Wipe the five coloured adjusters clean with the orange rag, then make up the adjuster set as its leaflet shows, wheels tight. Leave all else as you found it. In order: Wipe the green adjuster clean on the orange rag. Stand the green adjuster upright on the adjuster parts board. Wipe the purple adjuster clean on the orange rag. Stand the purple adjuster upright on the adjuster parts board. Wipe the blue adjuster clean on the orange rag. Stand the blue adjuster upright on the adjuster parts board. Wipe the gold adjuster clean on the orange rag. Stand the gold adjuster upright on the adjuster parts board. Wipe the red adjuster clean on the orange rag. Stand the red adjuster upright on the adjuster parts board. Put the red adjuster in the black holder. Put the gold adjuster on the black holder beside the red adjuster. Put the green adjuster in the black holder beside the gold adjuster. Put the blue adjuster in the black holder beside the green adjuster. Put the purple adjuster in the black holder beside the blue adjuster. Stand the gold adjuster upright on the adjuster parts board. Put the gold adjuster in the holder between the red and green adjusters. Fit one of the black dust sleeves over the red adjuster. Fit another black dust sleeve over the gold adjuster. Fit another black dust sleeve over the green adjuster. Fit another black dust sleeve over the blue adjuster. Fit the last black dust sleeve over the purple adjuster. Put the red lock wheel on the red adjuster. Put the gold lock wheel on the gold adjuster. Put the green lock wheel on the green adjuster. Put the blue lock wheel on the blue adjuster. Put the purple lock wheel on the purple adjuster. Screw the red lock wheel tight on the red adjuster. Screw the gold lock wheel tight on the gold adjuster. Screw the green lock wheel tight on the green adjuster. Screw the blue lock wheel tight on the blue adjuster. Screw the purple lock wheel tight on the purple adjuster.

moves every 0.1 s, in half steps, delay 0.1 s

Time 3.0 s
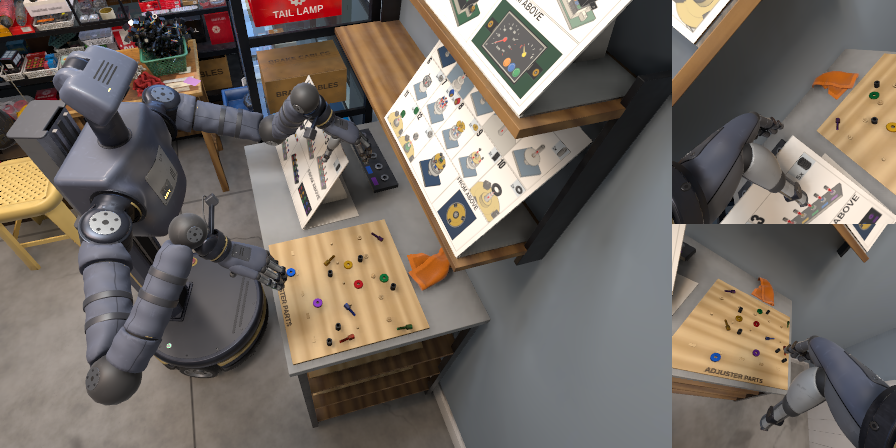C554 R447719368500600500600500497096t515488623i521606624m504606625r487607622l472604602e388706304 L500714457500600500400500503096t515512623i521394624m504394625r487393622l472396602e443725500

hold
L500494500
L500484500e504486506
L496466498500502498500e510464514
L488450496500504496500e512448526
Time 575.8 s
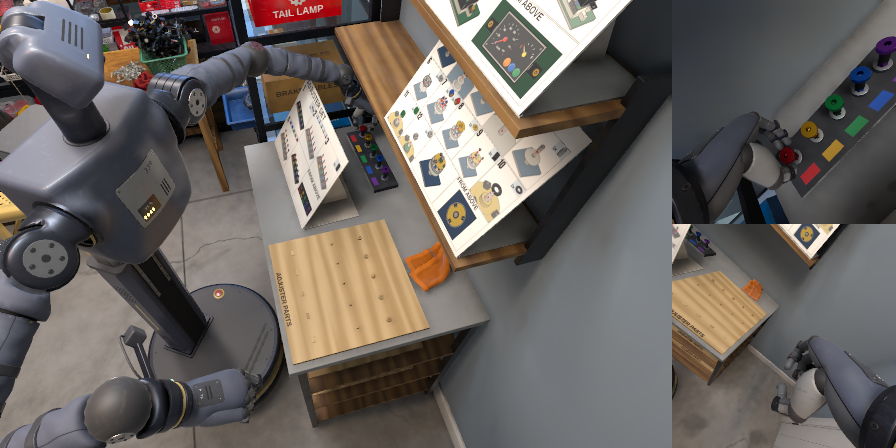C554 R451687290500600500592500538011t517528607i517566608m506543574r490540566l479539560e359665255 L517759542486599499401486494029t516475624i524431626m506431625r490460565l479460558e433674518

Ll500500501
hold
Ll500501501
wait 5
Le508488501
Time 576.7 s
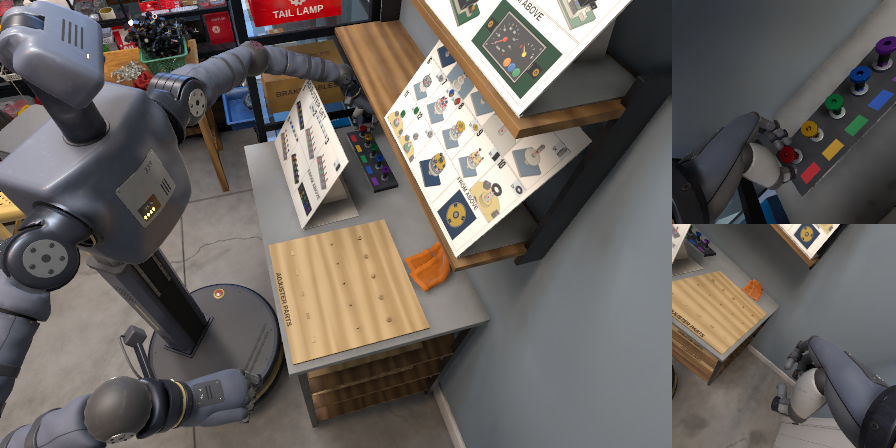C554 R451687290500600500592500538011t517528607i517566608m506543574r490540566l479539560e359665255 L517758543486599499401486494029t516475624i524431626m506431625r490460566l479461559e432674518

hold
Le510480502
hold
Le508482501
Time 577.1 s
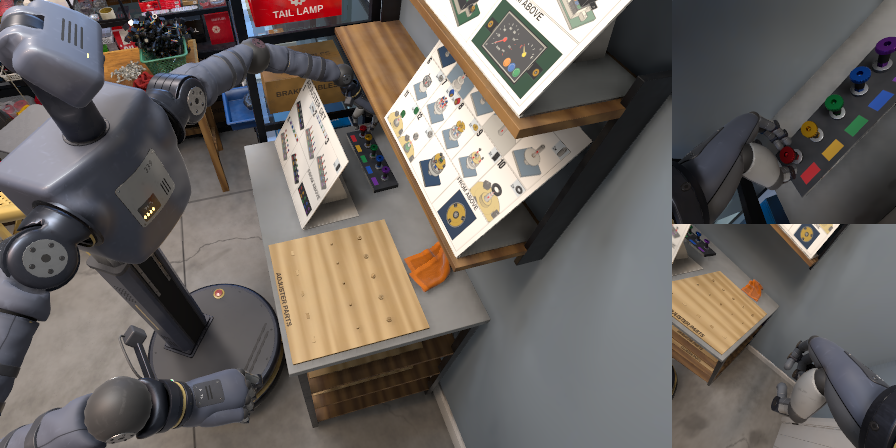C554 R451687290500600500592500538011t517528607i517566608m506543574r490540566l479539560e359665255 L517759543486599499401486494029t516475624i524431626m506431625r490460566l479461559e434670518

L500500500e509484499
Le513484499
hold
Le507488498
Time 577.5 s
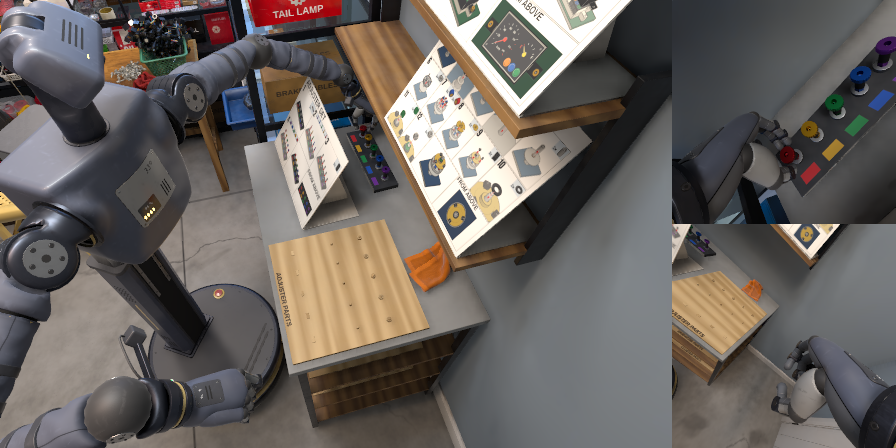C554 R451687290500600501592500538011t517528607i517566608m506543574r490540566l479539560e359665255 L517758542486599498401486494029t516475624i524431626m506431625r490460566l479461559e436667518

hold
Le507488498
hold
Le505488498
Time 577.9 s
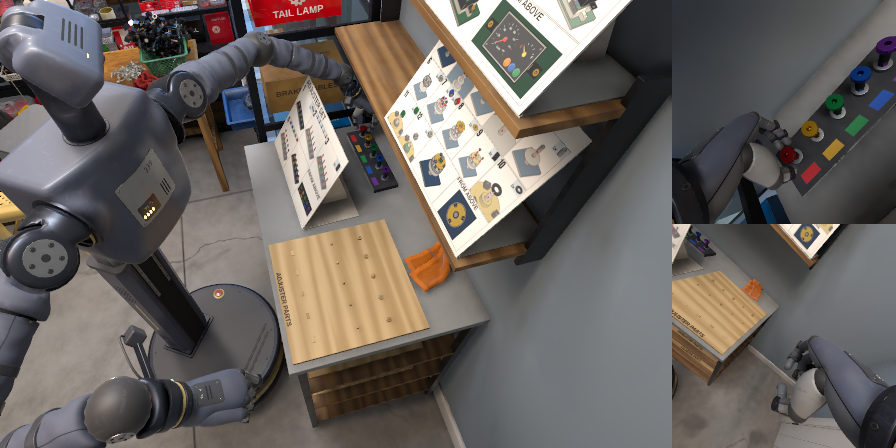C554 R451687290500600500592500539011t517528607i517566608m506543574r490540566l479539560e359665255 L517758543486599499401486494029t516475624i524431626m506431625r490460566l479461559e438665517

hold
hold
hold
L500492500t499501500i500499500
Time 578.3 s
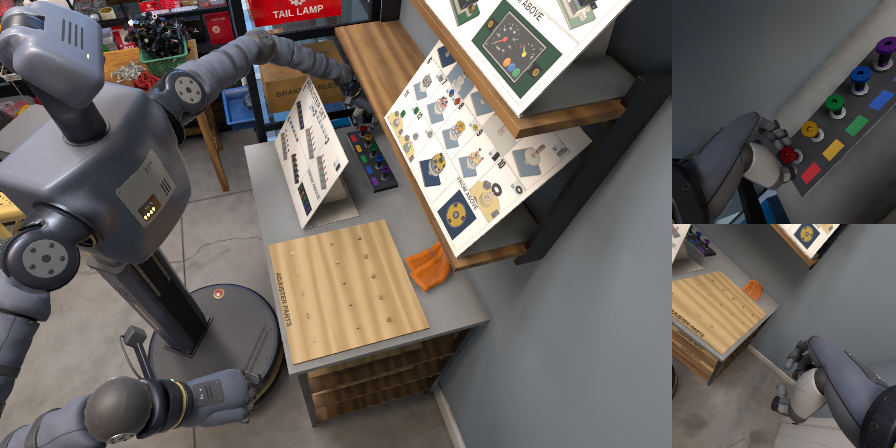C554 R451687290500600500592500538011t517528607i517566608m506543574r490540566l479539560e359665255 L517758543486599499401486494029t516475624i524431626m506431625r490460566l479461559e438665517

L500484500
L501470496
L505464487
L516470461
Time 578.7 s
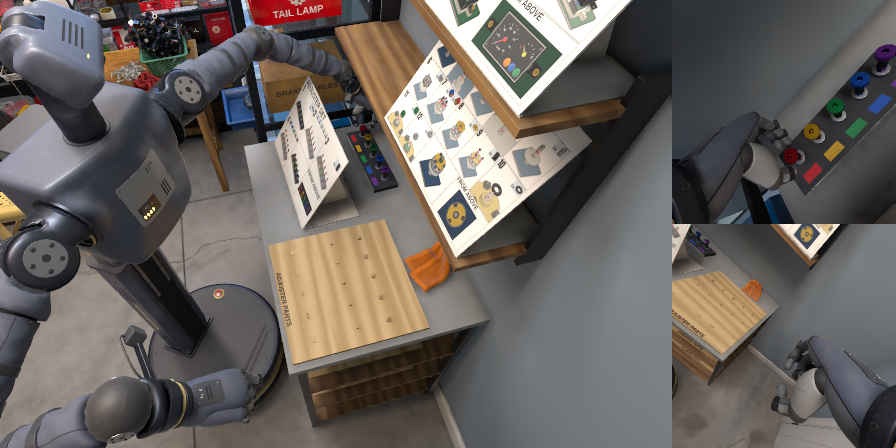C554 R451687290500600500592500539011t517528607i517566608m506543574r490540566l479539560e359665255 L517753542486599499401486494030t515476624i524430626m506431625r490460566l479461559e436661519

L527484439
L526498441
L520504458
L510504480
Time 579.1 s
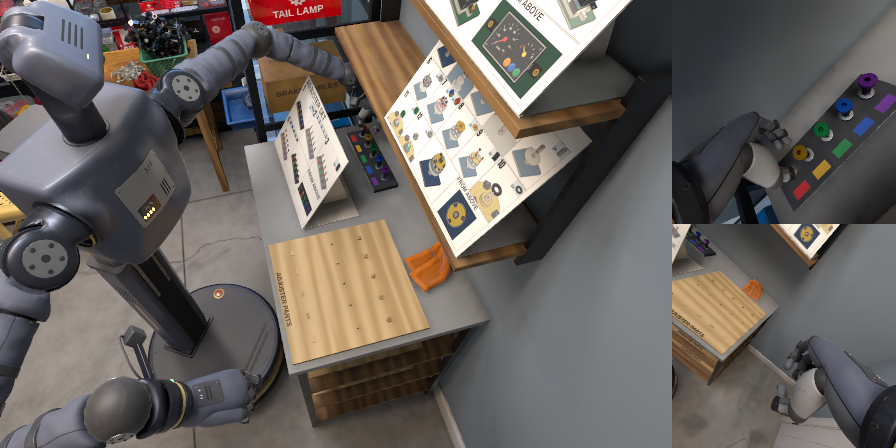C554 R451687290500600501592500538011t517528607i517566608m506543574r490540566l479539560e359665255 L522752531486599499401486494030t515476624i524430626m506431625r490460566l479461559e437661518

L503500492500500500500
hold
hold
hold
hold
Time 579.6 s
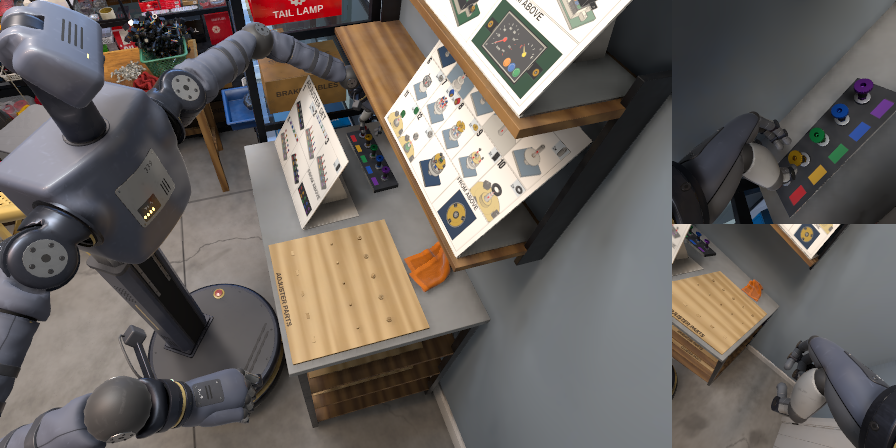C554 R451687290500600501592500539011t517528607i517566608m506543574r490540566l479539560e359665255 L522752530486599499401486494030t515476624i524430626m506431625r490460566l479461559e437661518

hold
L499500502500478500500
L497500501500456500500
L498500499500444500500
L500500500500438500500
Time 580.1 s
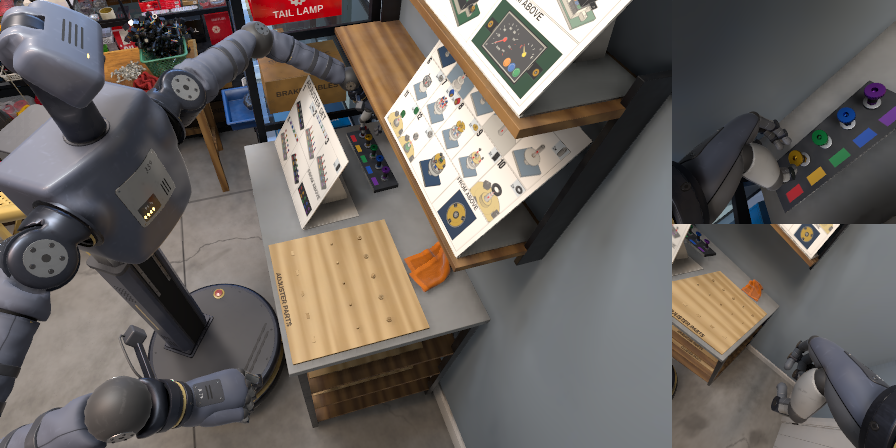C554 R451687290500600500592500538011t517528607i517566608m506543574r490540566l479539560e359665255 L522752530486599496405486474030t515476624i524430626m506431625r490460566l479461559e437660519

L501500503500430500500
L501500503500420500500
L499504502500410500500
L497508503502404501500
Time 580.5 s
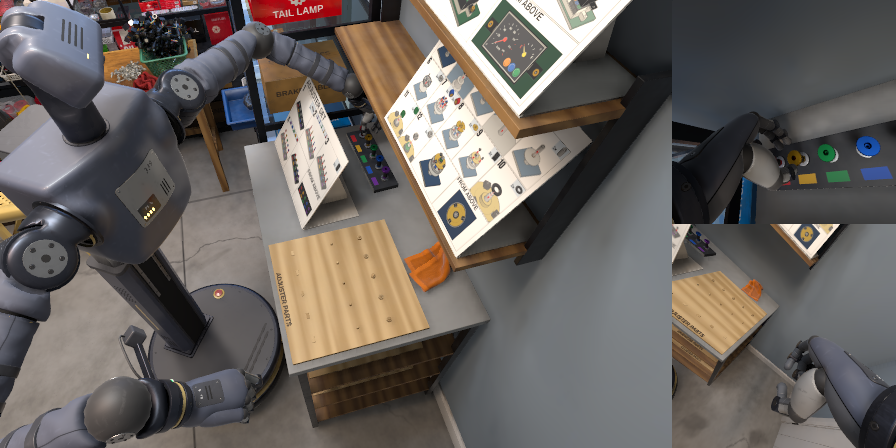C554 R451687290500600500592500538011t517528607i517566608m506543574r490540566l479539560e359665255 L522752530490599489431486429030t515476624i524430626m506431625r490460566l479461559e439662517

L495514502502400501500
L495520502500398500500
L493524502500398500500e555538456
L494522500499402502500e557536449
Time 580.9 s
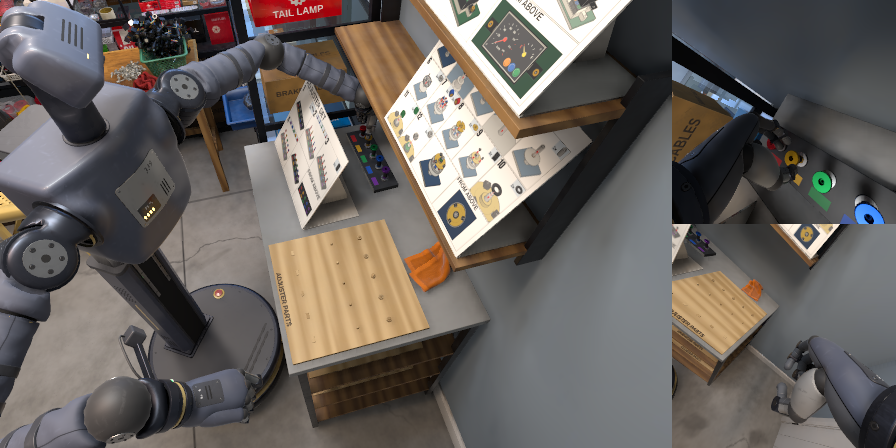C554 R451687290500600500592500538011t517528607i517566608m506543574r490540566l479539560e359665255 L522755531500599486497486401030t515476624i524430626m506431625r490460566l479461559e449669510

L496514499499436502500
L497506497499474502500
hold
Lm501499500
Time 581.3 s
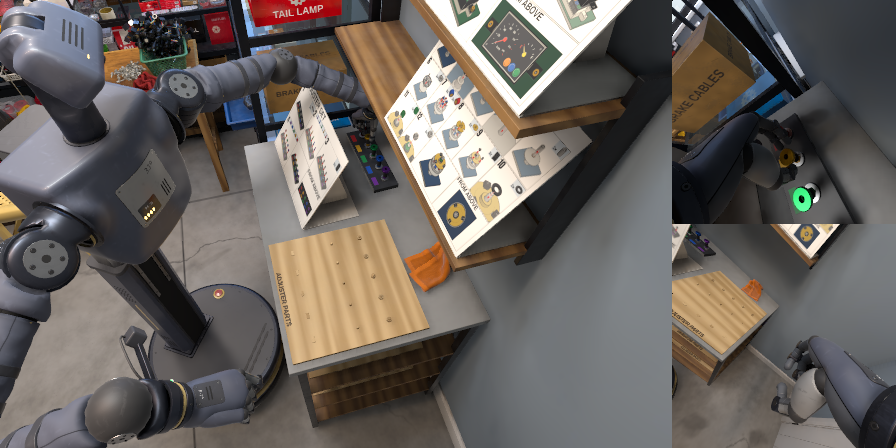C554 R451687290500600501592500538011t517528607i517566608m506543574r490540566l479539560e359665255 L521757530505599487534486407030t515476624i524430626m506431625r490460566l479461559e454672505

hold
hold
Lm500498501
hold
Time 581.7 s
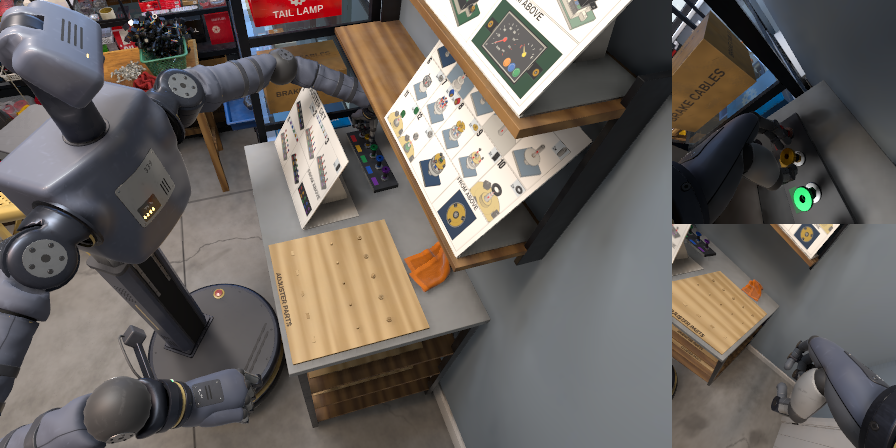C554 R451687290500600501592500538011t517528607i517566608m506543574r490540566l479539560e359665255 L521757530504599487534486407030t515476624i524430626m507431625r490460566l479461559e454672505

hold
L499502502500504500500t500496500i500506499m500504500
L501502503500514500500i500506500m500505500
L501502503500550500500t500496500
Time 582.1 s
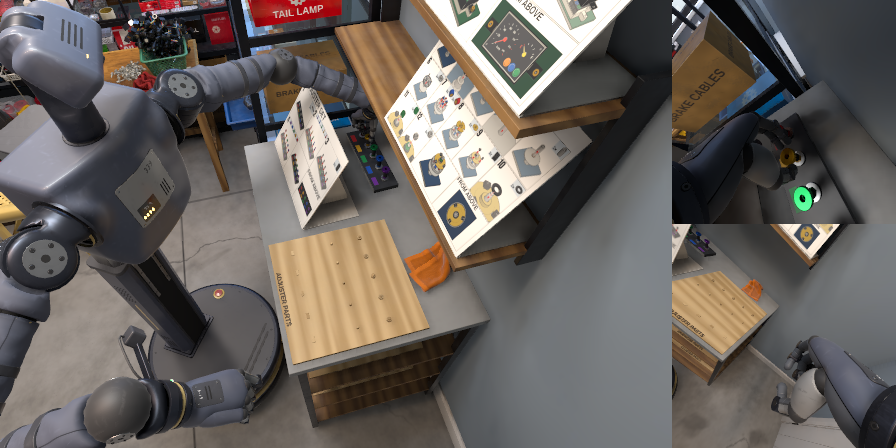C554 R451687290500600501592500538011t517528607i517566608m506543574r490540566l479539560e359665255 L521757531504599487532486406026t515475624i524433625m506433625r490460566l479461559e453672506

L502500501498586499500t500499500i499500500m499500500
L503500499498604499500t501490498i499503499m500503499r500500499l500500499
L503500499499608497500t502481494i499508497m500507497r500500497l501500497
L503500499499608497500t502479493i499510497m500509496
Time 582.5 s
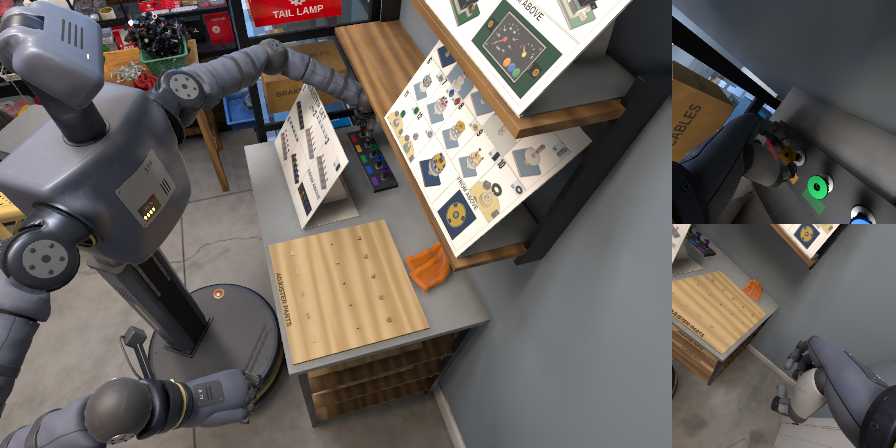C554 R451687290500600501592500539011t517528607i517566608m506543574r490540566l479539560e359665255 L521757531495599487472486405021t515471624i523435625m506436625r490460565l478461559e444666514

L503500497500604500500t501482494i499511497m500510496r500500497l501499497
L503498497500592500500t501484495i498510497m500509497r500500497l501499497
L501498498499578497500t500485496
L500500500499568497500t500486496i498509498m500507498r500500497l500500498
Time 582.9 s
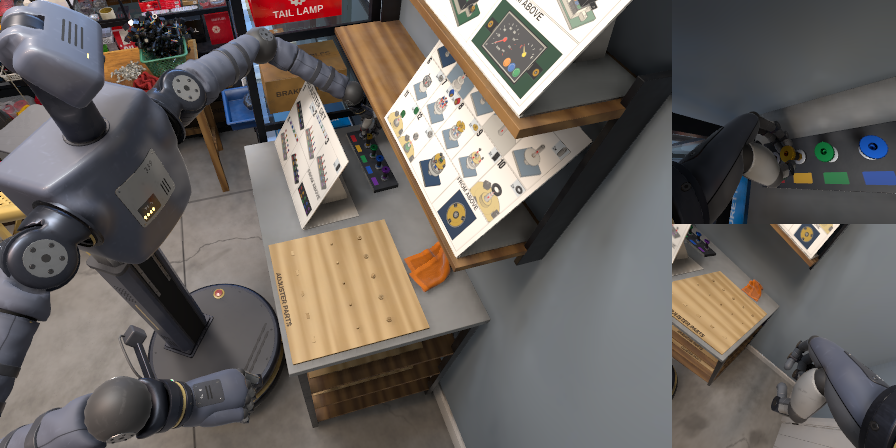C554 R451687290500600501592500539011t517528607i517566608m506543574r490540566l479539560e359665255 L521757530487599493416486447019t516470624i524436625m506437625r490460561l479460555e438663518

L501500498498562499500t500488497i499507498m500506498l500500498
L501500498500558500500t500490498i499505499m500505499r500499497l500500498
L499500497500556500500t500492498i499504499m500504499l500499498
L499500497500558500500t500494498i499503499m500503499
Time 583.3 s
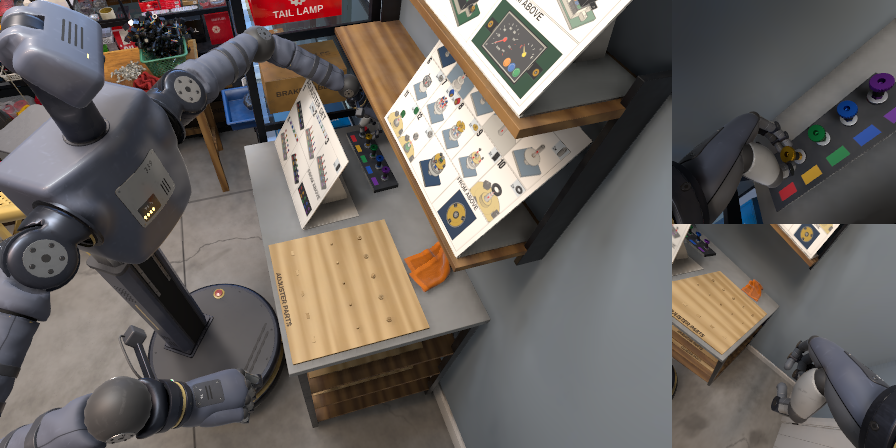C554 R451687290500600501592500538011t517528607i517566608m506543574r490540566l479539560e359665255 L521757530486599499402486489020t515471624i524436625m507437625r490460558l479460553e438664517

L499500497497564501500t500495498i500503499m500502499r499499499
L499500497497574501500t500496499i500502499r499498500l500499500
L499500497500588500500t500494499i500503499l500500501
L498500499501584498500t500490498i499506499m499505499
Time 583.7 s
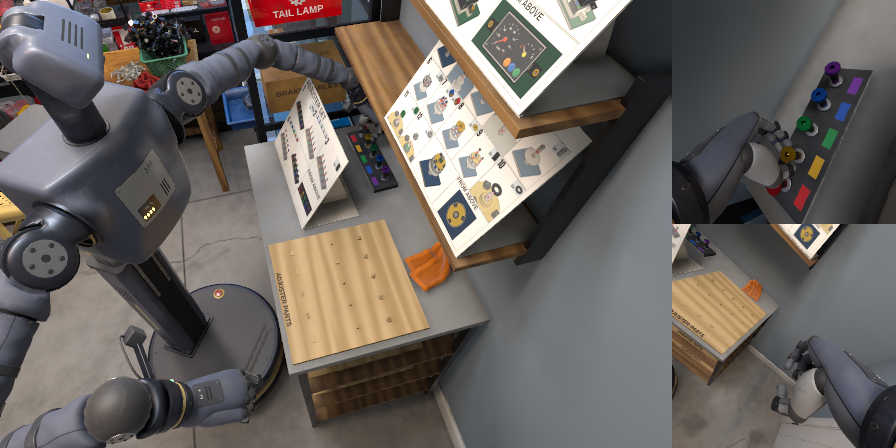C554 R451687290500600501592500538011t517528607i517566608m506543574r490540566l479539560e359665255 L521757530487599505408486537021t515472624i524436625m507436625r490458557l478459552e442671514

L498500499500550500500t500487497i499507499m499506498r500500499l500500499
Lt500488497r500500499
Lt500491497i499505498m500504498l500499499
Lt500493498i499504499r500499499
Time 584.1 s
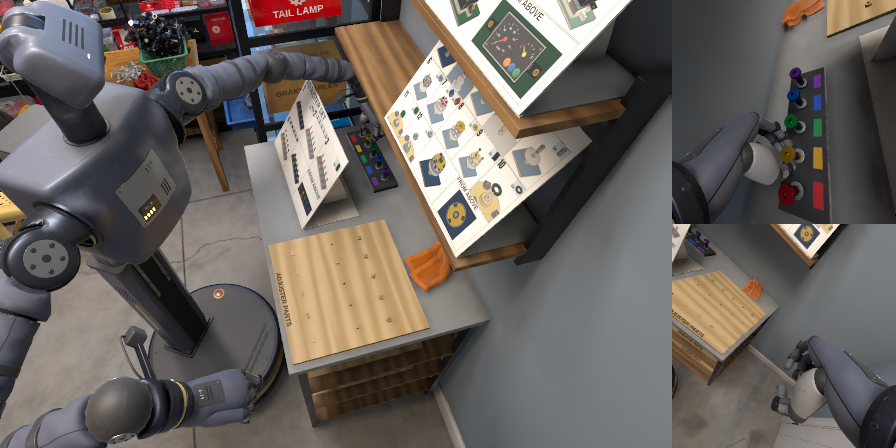C554 R451687290500600501592500538011t517528607i517566608m506543574r490540566l479539560e359665255 L521757530489599509424486563019t515471624i524436626m506437625r490458557l478459551e447675510

Lt500495499i499503499m501502499
Lt500496499
L500502500500496500500t500498500i500501500m500501500r500501500
L500500500500484500500t500500499i500499500m499500500
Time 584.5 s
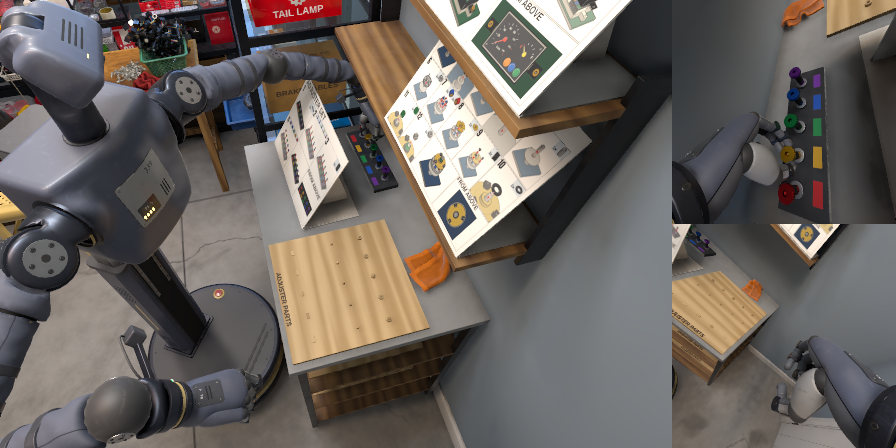C554 R451687290500600501592500538011t517528607i517566608m506543574r490540566l479539560e359665255 L521757530489599509424486563021t515472624i524436625m506436625r490457556l478458551e446675510

L501496503500456500500t500502500i500498500m499498500
L500492504500430500500t500503500i500497500m500496500
L499488502500422500500i500497500m500497500
L500488500500426500500r500500501l500501501
